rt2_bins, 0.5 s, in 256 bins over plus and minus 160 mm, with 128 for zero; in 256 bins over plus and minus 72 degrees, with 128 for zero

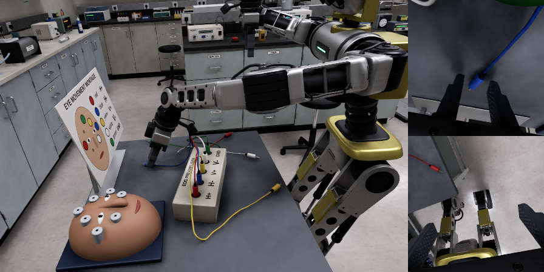R 315 -130 278, 0 0 -100, 0 -100 0, 110. L 628 174 26, 42 4 -91, -10 99 0, 32. Base. Camera 407 880 487, 7 -88 -48, -100 -5 -5

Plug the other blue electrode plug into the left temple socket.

0 128 128 128 128 128 128 0 130 129 121 128 128 128 180 128 128 128
